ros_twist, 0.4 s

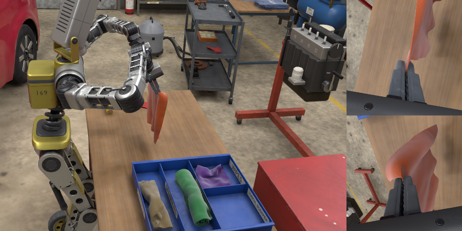R 423 -132 348, 43 9 -90, -90 -3 -44, 2. L 422 104 348, 38 -36 -85, -92 -2 -40, 2. Base. Camera 67 -1705 1130, 24 84 -49, 97 -23 7

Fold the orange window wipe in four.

right_twist: {linear: {x: -0.023, y: 0.026, z: -0.037}, angular: {x: -0.04, y: 0.03, z: -0.01}}
right_gripper: {position: 0.000}
left_twist: {linear: {x: -0.025, y: 0.024, z: -0.027}, angular: {x: 0.30, y: -0.04, z: 0.08}}
left_gripper: {position: 0.002}
cmd_vel: {linear: {x: 0.000, y: 0.000}, angular: {z: 0.000}}
